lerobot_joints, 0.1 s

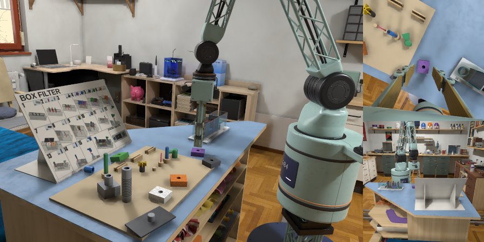R joints 4 27 139 0 14 11, 523 -38 74, 0 0 -100, -27 -96 0, 66. Torso joints 31. Base. Camera 751 1014 465, -14 -95 -29, -99 13 6
{"j1.pos": 4.4, "j2.pos": 27.1, "j3.pos": 138.8, "j4.pos": 0.1, "j5.pos": 14.1, "j6.pos": 11.3, "grip.pos": 37, "t1.pos": 31.0, "forward.pos": 0.0, "left.pos": 0.0, "turn_left.pos": 0.0}

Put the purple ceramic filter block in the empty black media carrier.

{"j1.pos": 4.5, "j2.pos": 29.1, "j3.pos": 139.2, "j4.pos": 0.2, "j5.pos": 11.7, "j6.pos": 11.0, "grip.pos": 37, "t1.pos": 30.9, "forward.pos": 0.0, "left.pos": 0.1, "turn_left.pos": 0.0}
